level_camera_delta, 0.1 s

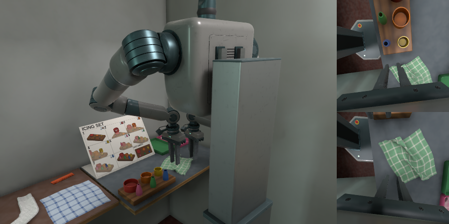R 137 606 1211, 0 100 0, -55 -1 84, 28. L 25 561 1071, 5 100 5, -71 0 71, 28. Base. Camera 658, 0 26 97, 100 2 0

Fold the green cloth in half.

R526497498500480500500 L523534518494500506500 B500500500
